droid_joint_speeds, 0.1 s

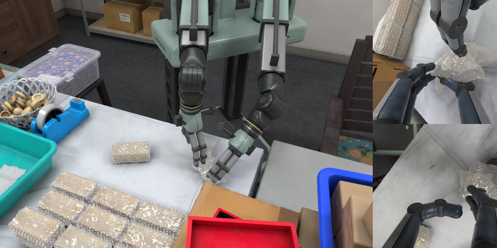R joints 24 84 58 -2 -87 -29, 468 -367 31, -6 -1 -100, 99 8 -6, 26, tips 0 27 102, 12 70 146, -12 71 146. L joints -33 77 200 47 -46 -31, 597 -343 23, 18 -74 -64, -69 37 -62, 0, tips 0 8 146, 12 -7 147, -12 -5 148. Torso joints 555. Camera 1093 -623 692, -71 28 -65, 37 93 -1

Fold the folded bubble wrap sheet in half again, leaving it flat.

[0.01, -0.05, 0.000, 0.01, 0.02, -0.01, 0.81, 0.000, 0.000, 0.000, 0.000, 0.000, 0.000, 0.000, 0.000, 0.000, 0.00, 0.00, 0.001, 0.00, 0.00, 0.00, 1.00, 0.000, 0.000, 0.000, 0.000, 0.000, 0.000, 0.000, 0.000, 0.000, -0.001]
